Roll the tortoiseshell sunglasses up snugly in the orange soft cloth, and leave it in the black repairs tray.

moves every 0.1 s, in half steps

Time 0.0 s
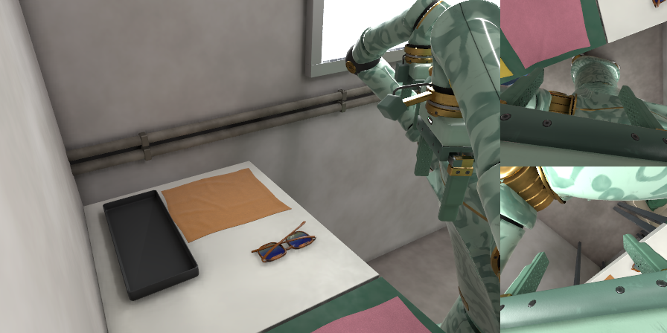C528 R587580450500600501488501401110e575558513 L565576366500600499512501599110e561557304

hold
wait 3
Re501498503 Le499498497
Re501496503 Le498496496
Re501496503 L503500499e498496496
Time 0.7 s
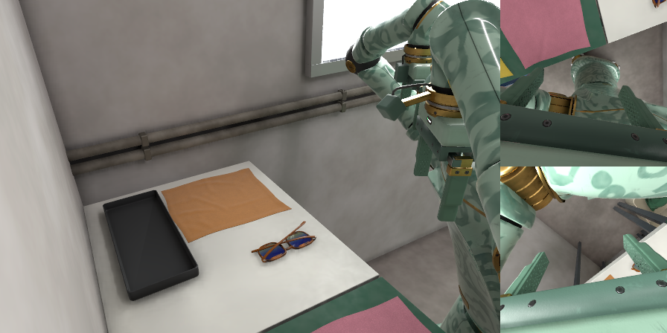C528 R587580450500600501488501401110e575558513 L564576366500600499512501599110e561557304

Re502496504 Le499496497
Re502494504 Le500494496
Re502492504 Le500492496
Re503492506 L502500501e500492496
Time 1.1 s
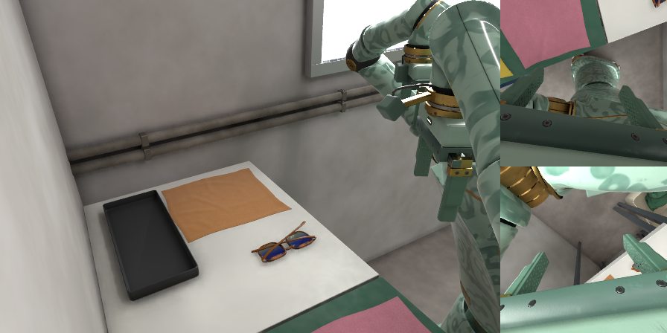C528 R587580450500600501488501401110e576556514 L565576366500600499512501599110e561555303

R500502500e503492506 Le501490494
Re506490506 Le503490495
Re508488507 Le504490493
Re508488507 Le504488493
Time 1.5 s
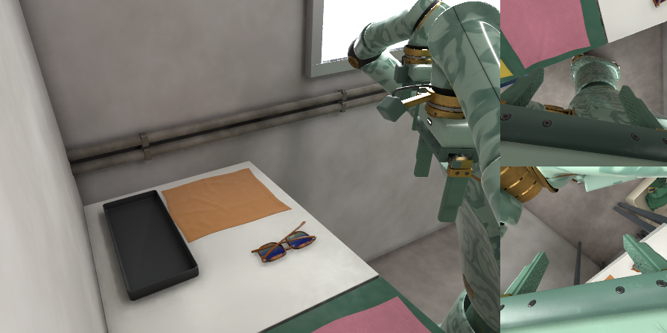C528 R587581450500600501488501401110e577554515 L564576366500600499512501599110e561553302

Re508486507 Le505486491
Re509486508 L503500499e507486492
Re509486508 Le507484492
R500500500e510486506 Le508484493
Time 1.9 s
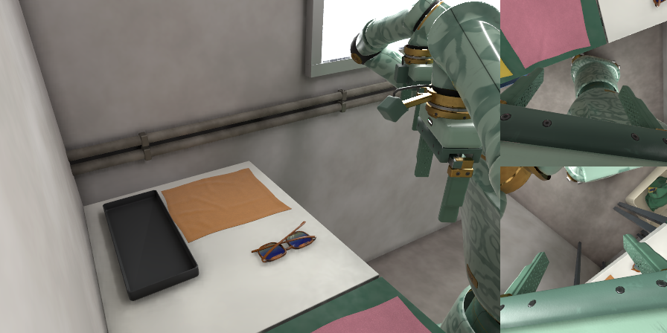C528 R587581450500600501488501401110e579552517 L565576366500600499512501599110e563550300

Re512484507 Le508484493
Re512484507 Le508484493
R500498500e514482508 Le511480493
Re515482506 Le511480493
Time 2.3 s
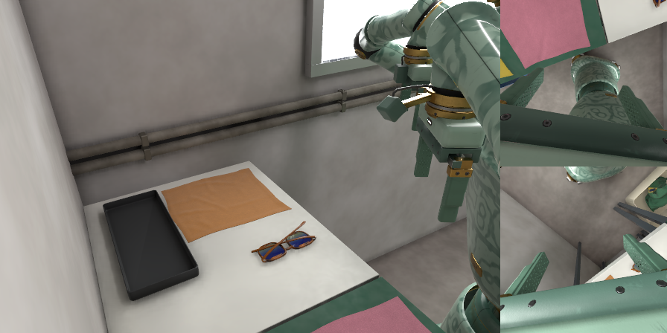C528 R587581450500600501489501401110e582548518 L564576366500600499512501599110e565546298

R500500500500502500500e515482506 Le511480493
Re515482506 L500500500e511480493
Re515480506 Le511478493
Re518478506 L503500499e513478494
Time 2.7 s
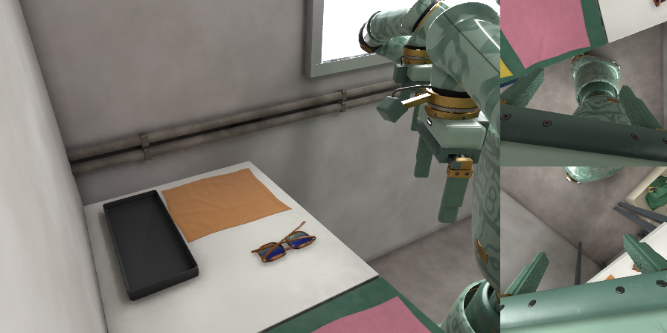C528 R587581450500600501488501401110e585544520 L564576366500600499512501599110e567541297

Re516482505 Le510480494
Re514482504 Le509480496
Re514482504 Le509478496
R500498500e516480505 Le509478496
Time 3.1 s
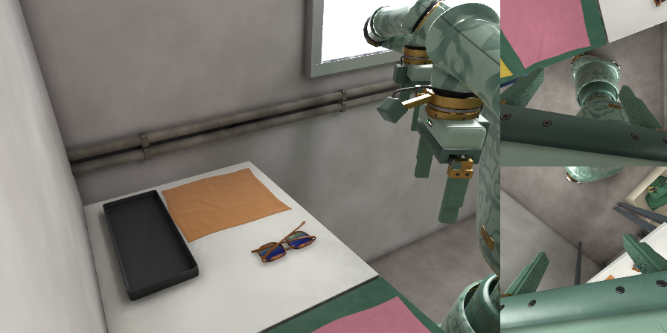C528 R587581450500600500488501401110e588540521 L565576366500600499512501599110e569537296

Re515480502 Le509476496
R500498500502500501500e514480504 Le511478497
R502500501e515478502 Le511478497
Re517478503 Le511476497
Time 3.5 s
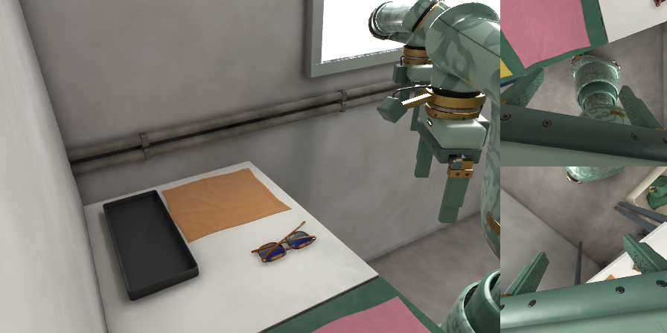C528 R587581450500600501488501401110e591535521 L564576366500600499512500599110e572532295

Re517478503 L503500499e511476497
R499498502e517478503 Le510476499
Re515478502 Le510474499
Re513478501 Le509476501
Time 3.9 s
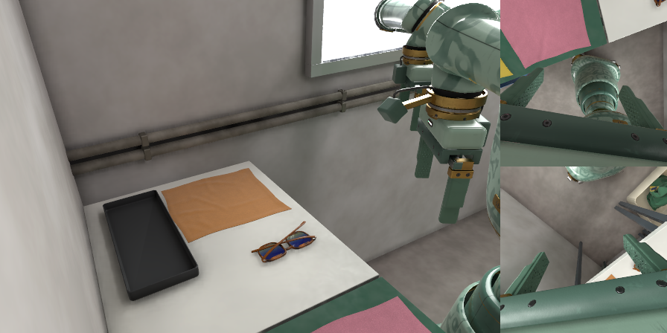C528 R587581450500600501488501401110e595531522 L565576366501600499512500599110e574527295

Re513478501 Le509478501
Re513478501 Le509476501
Re512478500 L503498499e509476501
Re512480500 Le506478501
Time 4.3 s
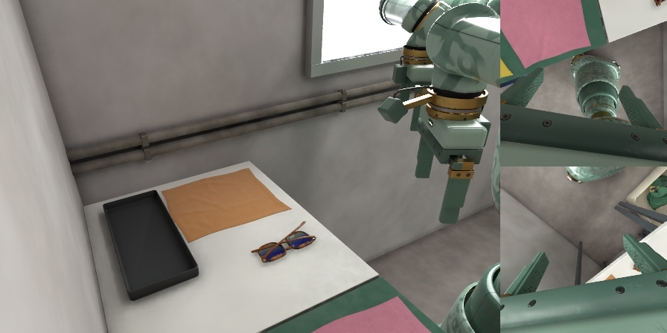C528 R587581450500600501488501401110e597526522 L565576366501600500512500599110e576522295

Re512480500 Le506480501
Re512480500 Le506478501
Re510480499 L503498499499500502500e506478501
Re510480499 Le505478503
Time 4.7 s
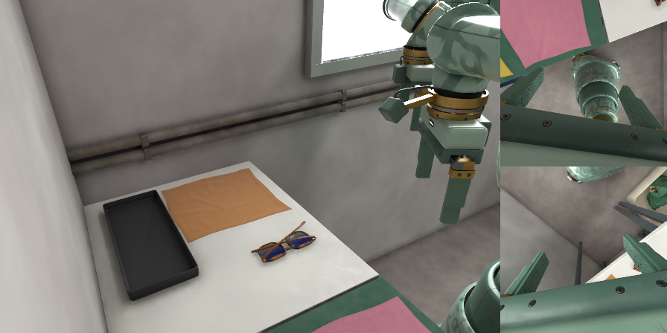C528 R587580450500600501488501401110e599522521 L565576366500600499512501599110e577517295

R500498500e508482498 Le506482501
Re507484500 Le506484501
Re505486499 Le504486500
Re505488499 Le504488500
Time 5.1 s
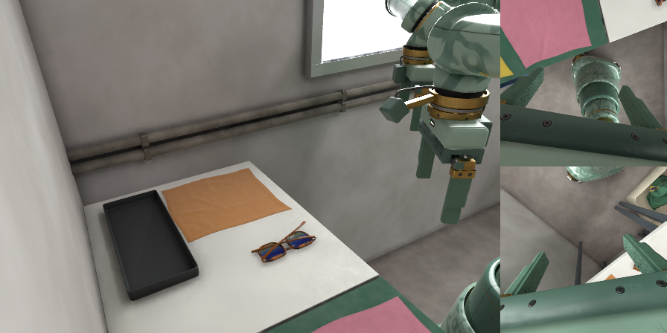C528 R587580450500600501488501401110e601518521 L565576366500600499512501599110e578513296

Re505490499 Le504488500
hold
R502498501e503490499 Le502490501
Re503490499 Le502490501
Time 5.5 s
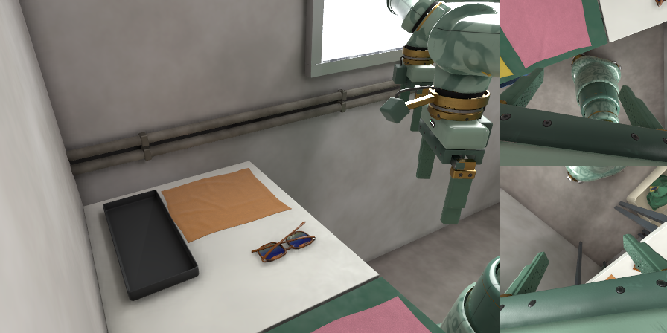C528 R587581450500600501488501401110e602516520 L565576366500600499511501599110e579511296

R499496502e503490499 L500496500e502492501
Re503496499 Le503496499
hold
hold
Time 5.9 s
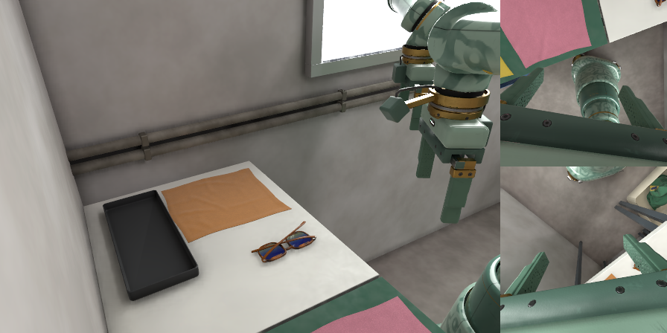C528 R587580450500600501488501401110e602515520 L565576366500600499512501599110e579510296

hold
hold
R493510496480520486492 L507506500520484482496
R484522495459540471485 L512514500542466464493
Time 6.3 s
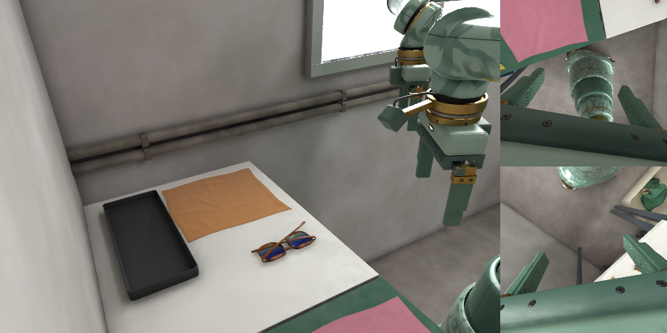C528 R586582449507599490478492403110e604517522 L566577366509599510503490599103e581512294

R480524498449548468500 L512514500549458459500
R480520498448550470477 L511510502550456462497
R479516500449550473500 L509508505549454464500
R477514500448552474482 L505508507547452463496
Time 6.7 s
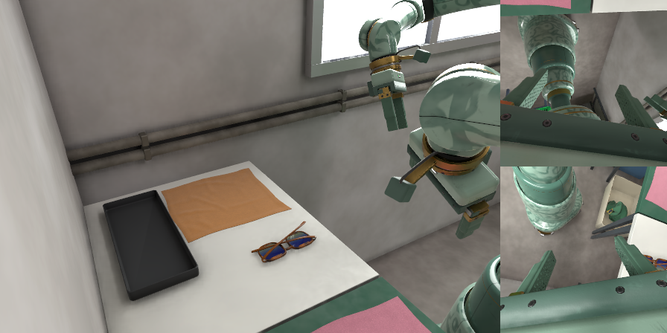C528 R582586449517585450441468426080e618527530 L567579367526583550464461585096e594521283

R476514502449554477500 L500508512545450462500
R473512503450556478492 L495508516542448464497
R473512503453558477500 L491510520539446465500
R470514504456560479492 L487512522535446463496
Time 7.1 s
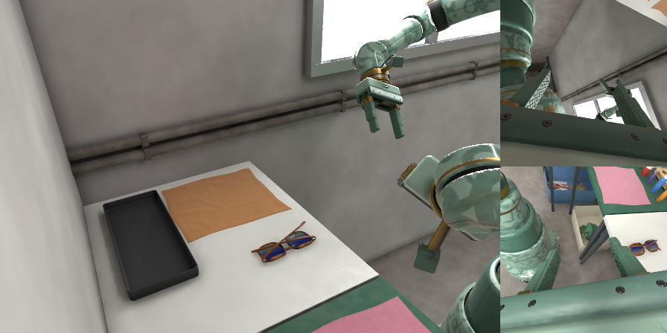C528 R576589449502559419412462470064e631534533 L566581371520556580425456550089e603528279

R467514504459560479500 L483514525532446461500
R467516504462560478493 L479518527529444462496
R465518505465562477500 L477522531525444461500e519530504
R465518505465564477492 L476522533523444460497e514532508
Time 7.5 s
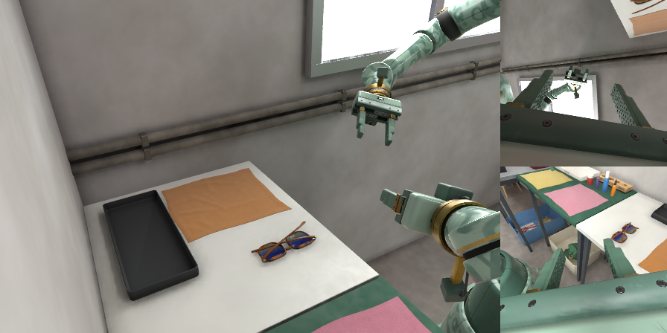C528 R568592449471537412405477521049e640541533 L561585378498535593403476507082e607534279

R465518508467564476500 L473524535520446458500
R466520510471564474492 L472528537515446458497
R468520511472562472500 L472528537513448457500
R471520513475562472493 L475528534513448457496
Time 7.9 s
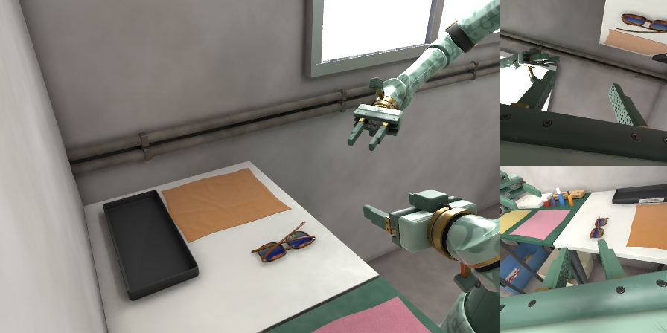C528 R561597452439528426423505564034e649550529 L555591386472530591406509468075e609543282

R477518519478564471500 L478524529509450457500
R484514523480564470500 L482522527506452457500
R494508531482562471500 L489516523504454458500
R501504535485562470500 L493512519503456455500
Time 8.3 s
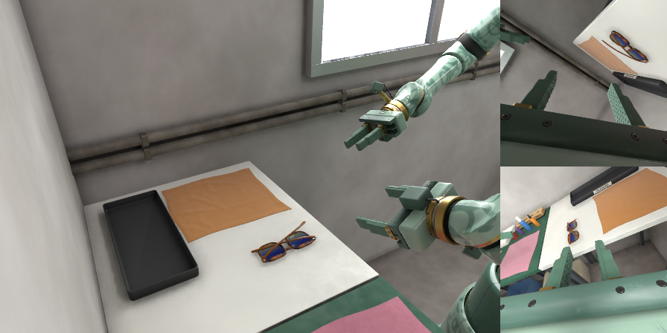C528 R558599458418536455464529589034e656556526 L551595391453539579430539440075e607548286

R509502540488560470500e532522481 L499510513498460455500
R514502543489558471500 L505510512494464455500
R522506543490558469500 L508512509490468453500
R528510544490560466500 L511516509487470451500
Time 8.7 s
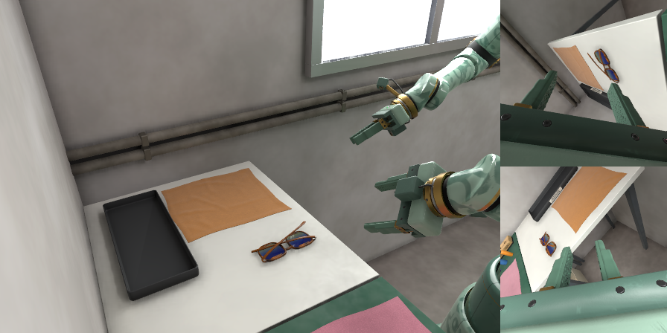C528 R562600467416553488512540591034e662560521 L552598393452560564466554423075e599547290

R535520543490560462500 L518522506483472449500e458496533
R541530545491562460500 L524528502480474447500e457498538
R548536542491564460500 L529534498475476444500
R551538536492566458500 L535540495470476443500
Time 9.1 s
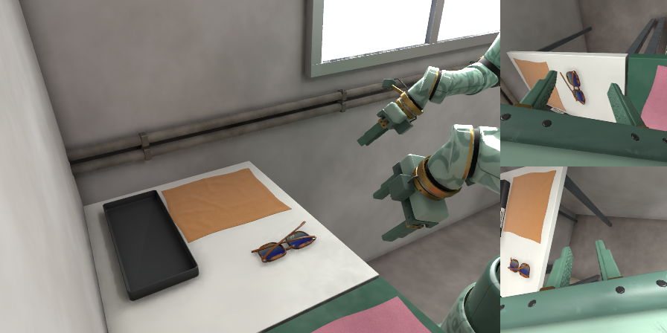C528 R571607476437575517562536570034e665570510 L558605393471585543503546411075e590546299

R556538530489570455500e501570378 L539544493467474441500
R562538520488572454500e496568352 L543546490464474442500
R564532493487564455500 L541538489467478449500
R560524468485554459500 L537528489471482458500
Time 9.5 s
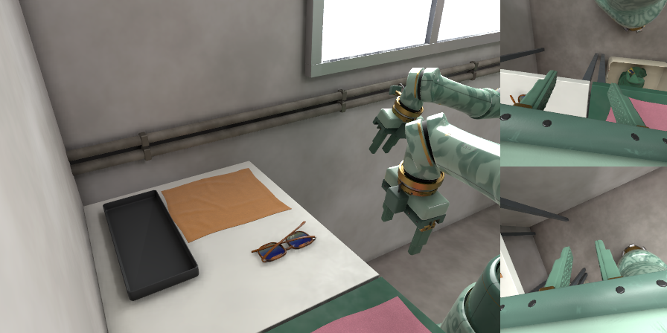C528 R584614478477593529595514529034e664583482 L566614391502598518532516407075e581545311

R550518462485544466500 L528518491477486468500
R540514468488534472500 L522514494482490476500
R524506482495518485500 L513508498489494487500
R508502493499506495500
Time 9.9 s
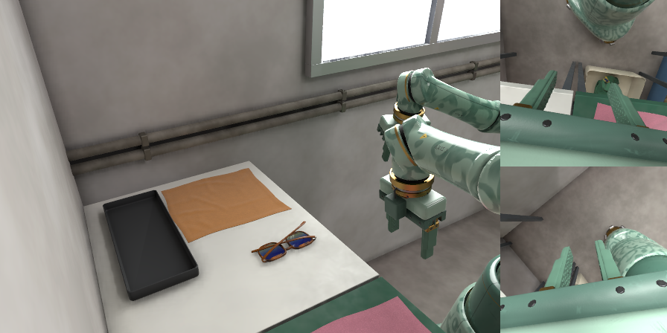C528 R591617473497597525600501509034e661586459 L570617390516598507540500408075e577544318

R503500499
hold
hold
Re499500513
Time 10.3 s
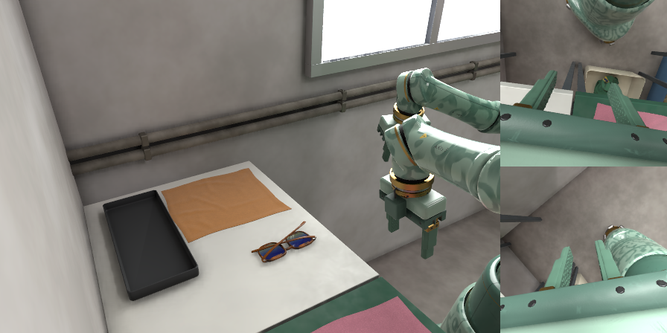C528 R591617472498597525600500508034e661586458 L570617390516599507540500408075e577544318

Re499502530
hold
Re499500513
R500498500
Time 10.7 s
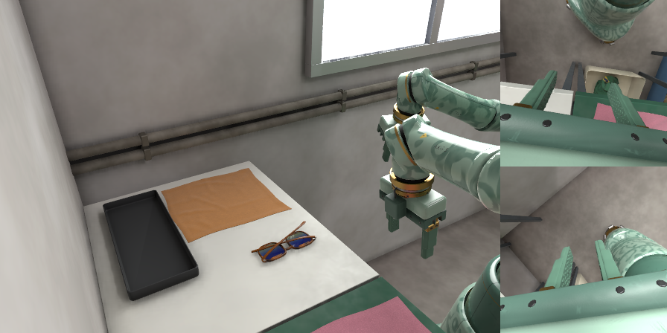C528 R591617472498597525600500508034e660586462 L570617390516599507540500408075e577544318

hold
hold
hold
B501499501
B504497503
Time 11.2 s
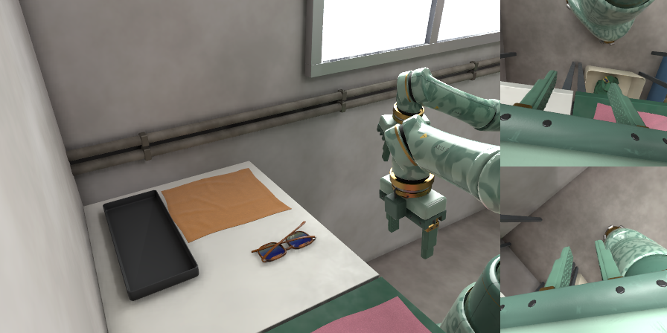C528 R590616473498597525600500508034e660586463 L570617390516599507540500408075e577544318

B507495505
B510493507
B514490510
R500500500 B517488512
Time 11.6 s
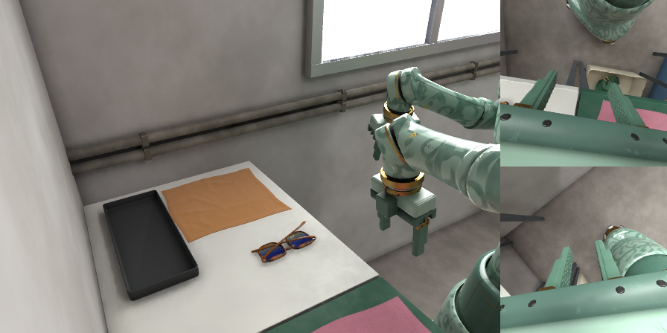C528 R584616475497597525599500511034e655586466 L566617392515599508542500409075e575544320

B519486514
B522484516
B525482518
L500500500 B527481519
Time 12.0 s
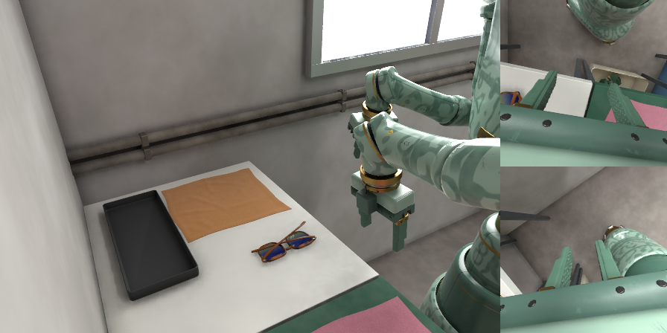C528 R571617479496597525599500516034e643586474 L557617396515599508547500412075e571544324

B529480520
B531479522
B532478523
B533477523
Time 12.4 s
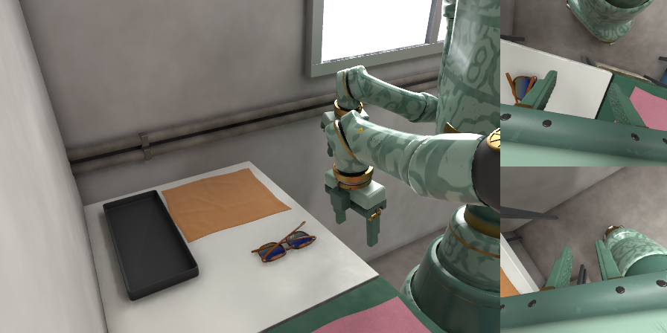C528 R553617484494597524597500522034e626586483 L545617399514599509552500415075e564544329

B532477523
B533477524
B533477523
B532477523
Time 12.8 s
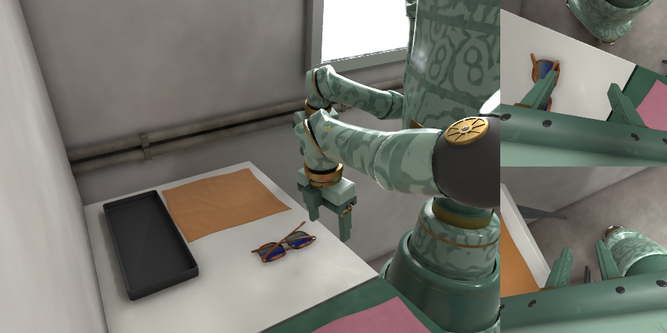C528 R535617488493597524596500529034e607586492 L532617403514599510558500419075e556544333

B531478522
B529480521
B528481520
B526481519
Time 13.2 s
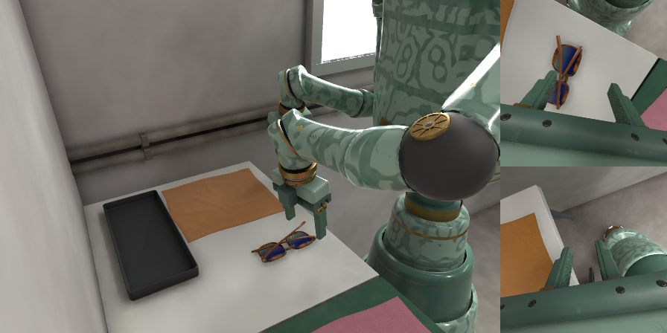C528 R518617490491597523594500535034e589586499 L521617405513599511563500423075e549544337

B524483517
B522485515
B518487513
B515489511
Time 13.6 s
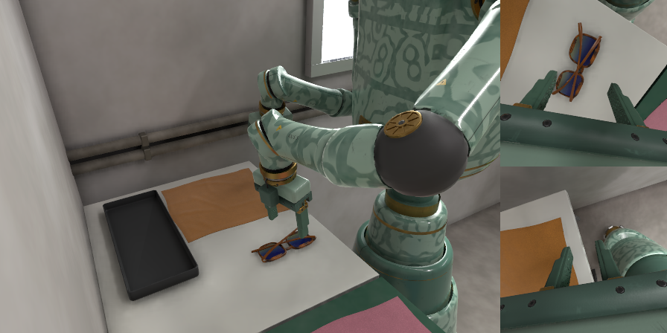C528 R506617491490597523592500540034e576586503 L513617406513598512567500426075e543544340

B512491509
B509494506
B506496504
hold
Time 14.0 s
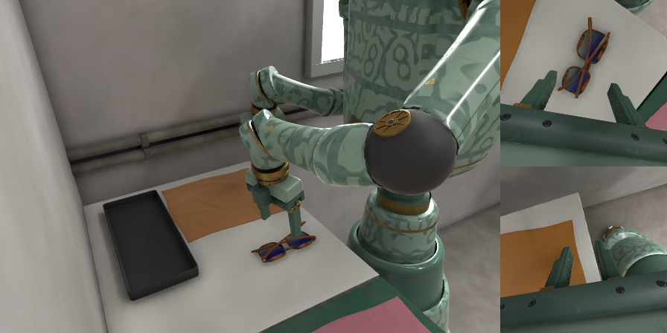C528 R501617491490597523591500541034e570586505 L510617406513598512568500427075e541544341

hold
hold
L510520510500500500485
L520542521500500500461
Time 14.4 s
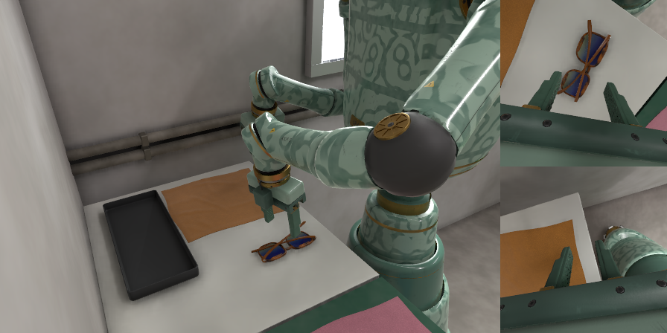C528 R501617491490597523591500541034e570586505 L511620408513598512568500427048e541545342

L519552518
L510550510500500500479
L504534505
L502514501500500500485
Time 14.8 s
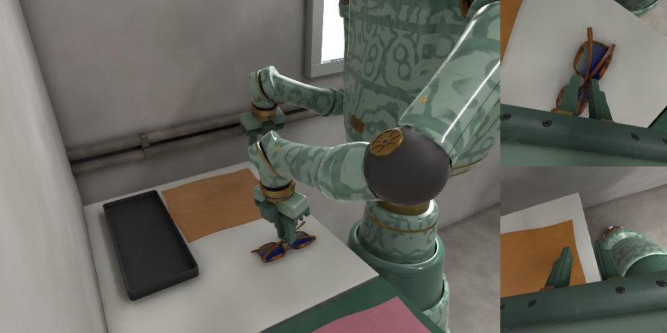C528 R501617491490597523591500541034e570586505 L513629410513598512568500427003e542551345

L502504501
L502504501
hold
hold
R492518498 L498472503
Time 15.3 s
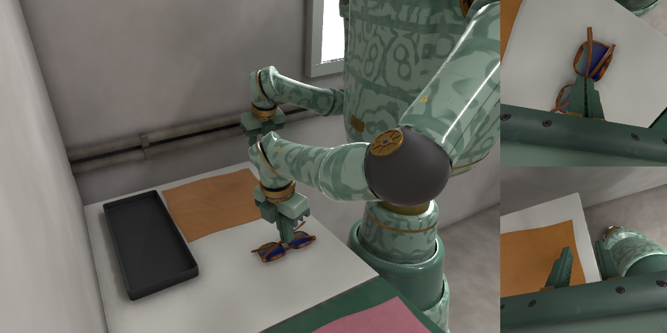C528 R501617491490597523591500541034e570586505 L513629410513598512568500427001e542551345

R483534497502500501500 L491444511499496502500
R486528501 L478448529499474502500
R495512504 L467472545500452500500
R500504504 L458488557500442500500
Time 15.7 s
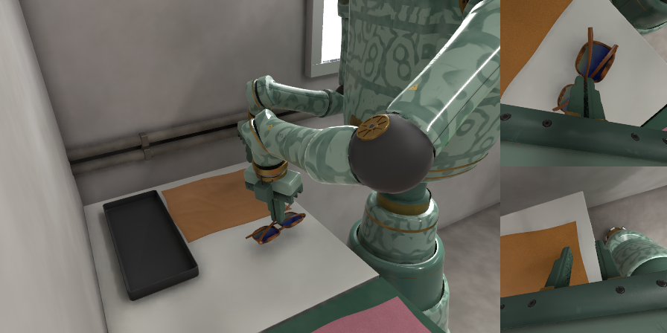C528 R499622491489597524591500541034e567586509 L508620417510599514584500445002e538548347

R500504507 L454496563500438500500
R500504507 L452500567502436501500
R500502507 L453500565501436503500
R502502508 L454498563499438502500
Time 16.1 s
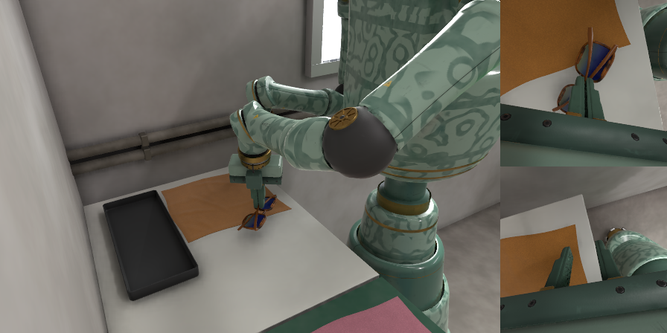C528 R499623492489597524591500541034e567586511 L498620432502599517600500490001e532550359

R502502508 L451498564499438502500
R500500507 L451498564501436503500
R500500507 L454500563501436503500
R501500505 L455500562499436502500
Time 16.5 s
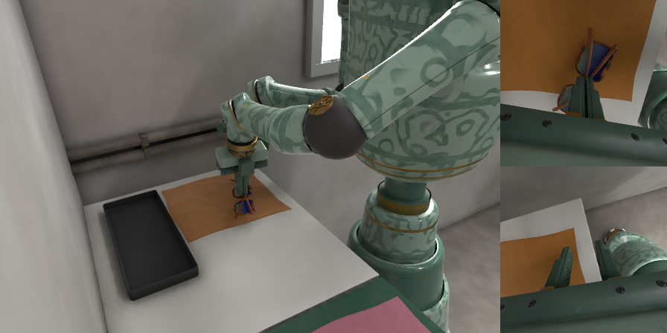C528 R499623494489597524591500541034e568585513 L487620446494599516592500538001e528551375

R501502505 L456504560499440502500
R502504508 L457520565502460501500
R504504509 L461534567502480501500
L479526544499492502500
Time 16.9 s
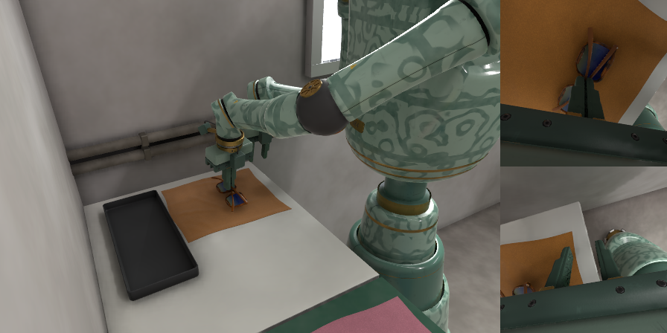C528 R499624496489597523591500541034e568585515 L479625460491599514579499561001e528551396

L494508515
hold
hold
hold
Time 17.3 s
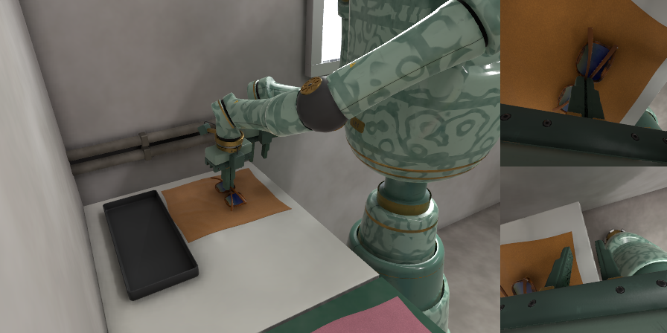C528 R499624496489597524591500541034e568585515 L478625460490599514579500561001e528550399

hold
L485512503
L472524505500500500521
L481520505
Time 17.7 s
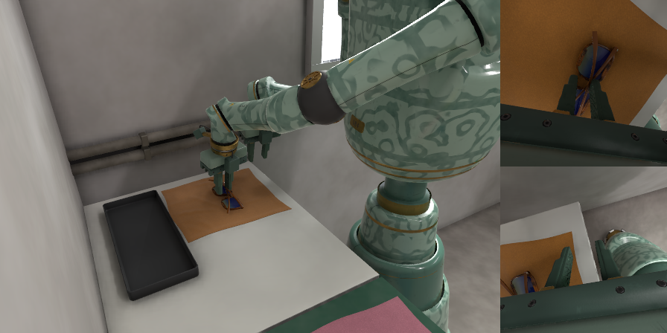C528 R499624496489597524591500541034e568585515 L474628461490599514579500561022e529550405

hold
L500502500
hold
hold
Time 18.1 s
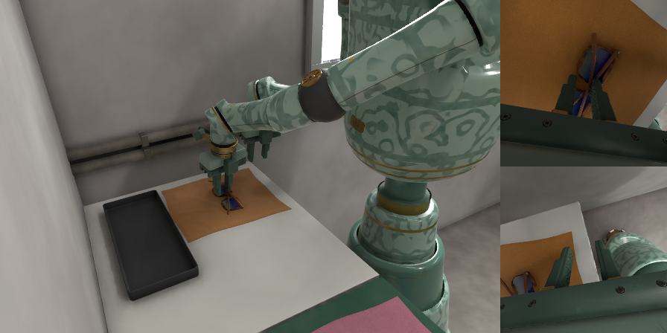C528 R499624496489597524591500541034e568585515 L474629461489598514579500561022e530549408

hold
R493502496 L514472492502502501503
R486504492 L533448487503506502506
R487504490 L558462480503512502500e491510400
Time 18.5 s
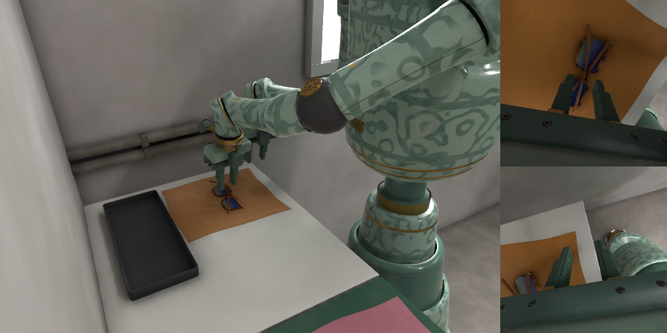C528 R497625495489597524591500541034e567585514 L479622459489598515581500559028e528551397

R490504494 L578490478503514502500e505516412
R490504497 L586502479505516503500e514520420
R491506495 L587504481506516501505
R493506496 L589506482506516501500
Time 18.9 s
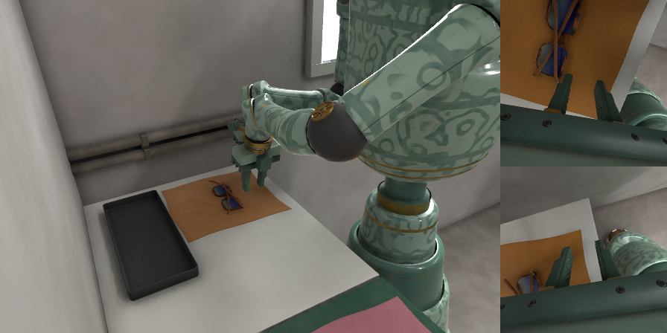C528 R495626493489597524591500541034e564585514 L497623454488597520587501549033e530554379

R493508496 L587510481506516501500
R495520497 L572532488504512500500
R494530499 L551554495501508498500
R496528500 L528546500500504500500
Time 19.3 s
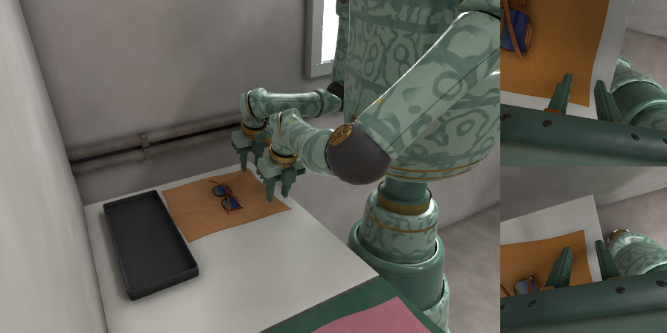C528 R494631493489597524591500541034e562585516 L511631452489597523591500542033e536560372

R498522499 L509528501
R500516500 L501516498
R500512500 L501512498
R502508501 L501514498
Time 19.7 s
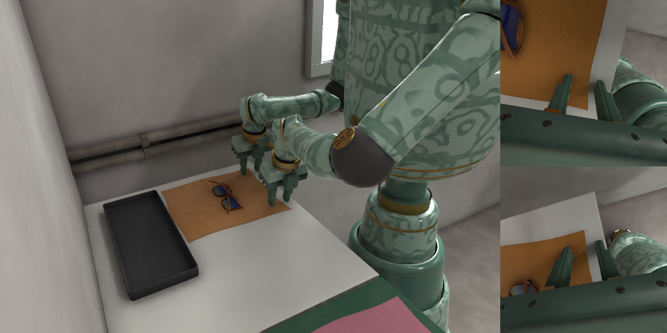C528 R494634493489597524591501541034e561585517 L511633452488596524591501542033e538562372

hold
hold
R498504499501500498489 L499508497499500497490
R495502497501500498477 L496502495499500497478
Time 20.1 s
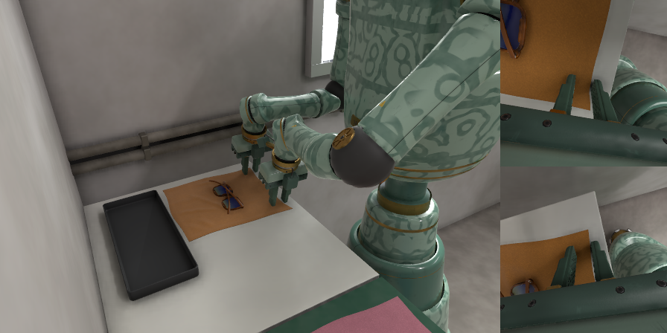C528 R493634493488596524591501541012e561585517 L511633452488597523591501542012e538562372

R492502498 L493502496
R494502499499500497495 L493502496501500498494
R493502496501500498494 L491502495501500498495
R493502496500500500500 L492504493
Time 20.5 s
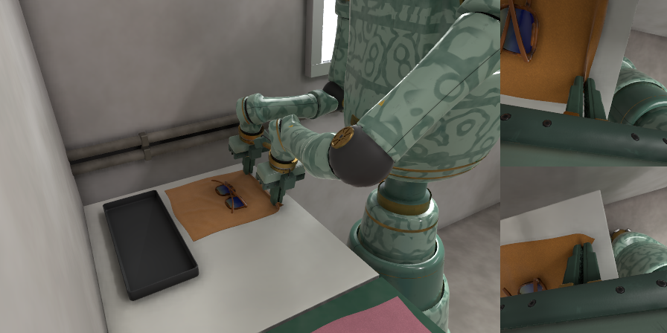C528 R492634492489597524591500541002e560585516 L509633451489596524591500542005e537561372

R494500499 L494502494
R497498501 L496500495
R505492503 L504492500
R517482507 L515484506
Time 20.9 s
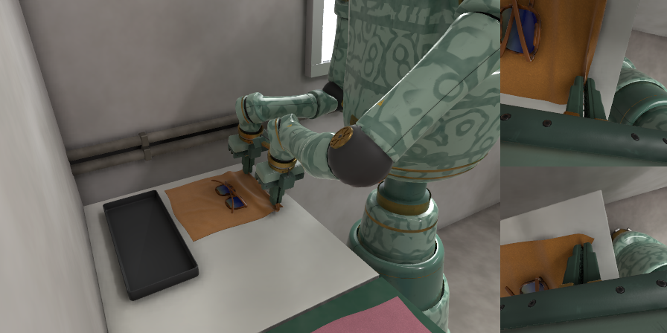C528 R492633492489597523591500542002e560585516 L510632451489597524591500542004e537561372

R527474513 L525474512
R530472515 L530470513
R519482511 L520482509
L508494502
